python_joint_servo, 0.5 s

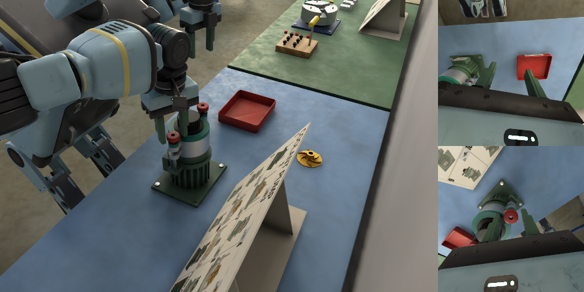R joints 151 30 -102 114 -64 83 109, 415 -94 201, 1 0 -100, -49 -87 -1, 43. L joints 153 55 -86 135 127 -98 68, 309 210 251, -1 0 -100, 26 96 -1, 60. Torso joints 367. Base. Camera 793 -614 707, -34 68 -65, 88 47 3
right.servo_j([2.637, 0.519, -1.774, 1.992, -1.118, 1.455, 1.911])
right.gripper.move(0.043)
left.servo_j([2.675, 0.959, -1.496, 2.348, 2.210, -1.712, 1.184])
left.gripper.move(0.060)
torso.move(0.367)
base.move(0.000, 0.000, 0.000)

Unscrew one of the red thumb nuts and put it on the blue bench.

right.servo_j([2.633, 0.520, -1.777, 1.996, -1.123, 1.449, 1.913])
right.gripper.move(0.003)
left.servo_j([2.658, 0.957, -1.481, 2.349, 2.206, -1.718, 1.008])
left.gripper.move(0.043)
torso.move(0.368)
